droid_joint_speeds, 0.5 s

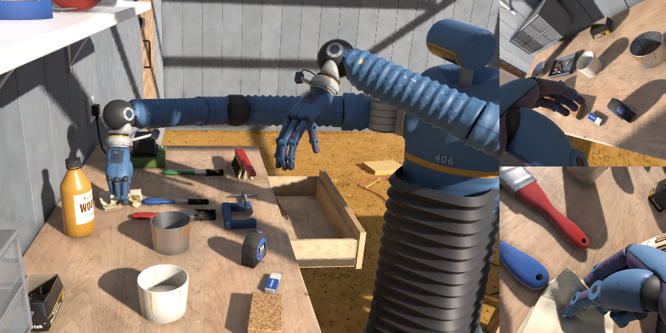R joints 96 54 -77 58 98 -80 -40, 881 -613 175, -17 -16 -97, 71 67 -24, 0, tips 16 33 144, 17 50 140, 6 36 73, -9 35 58. L joints 108 13 -74 93 64 -99 74, 741 -139 386, 0 0 -100, -100 0 0, 116, tips 15 27 139, 23 -111 142, 6 -111 142, -10 -112 137. Torso joints 241. Camera 1622 431 742, -73 -59 -35, -64 77 3

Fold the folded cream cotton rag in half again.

[0.04, 0.09, 0.06, 0.06, 0.13, 0.02, -0.06, 1.00, 0.000, 0.000, 0.000, 0.000, 0.000, 0.000, 0.000, 0.000, 0.000, 0.000, 0.000, 0.000, 0.00, 0.00, 0.00, 0.00, 0.00, 0.00, 0.00, 0.00, 0.000, 0.000, 0.000, 0.000, 0.000, 0.000, 0.000, 0.000, 0.000, 0.000, 0.000, 0.000, 0.001]
